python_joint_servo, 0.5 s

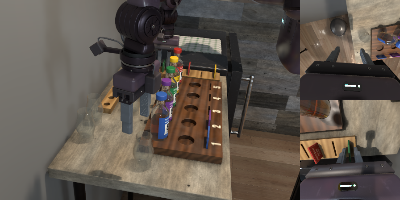R joints 103 50 -126 88 -64 9 38, 512 -324 907, 0 0 -100, 100 1 0, 24. L joints 127 60 -127 100 -83 16 110, 473 352 1056, 0 0 -100, -27 -96 0, 66. Torso joints 778. Base. Camera 351 894 1414, 15 -86 -49, -98 -19 4
right.servo_j([1.797, 0.866, -2.204, 1.544, -1.109, 0.156, 0.662])
right.gripper.move(0.024)
left.servo_j([2.210, 1.050, -2.208, 1.754, -1.446, 0.283, 1.924])
left.gripper.move(0.066)
torso.move(0.778)
base.move(0.000, 0.000, 0.000)

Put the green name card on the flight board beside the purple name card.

right.servo_j([1.796, 0.867, -2.203, 1.551, -1.110, 0.152, 0.667])
right.gripper.move(0.000)
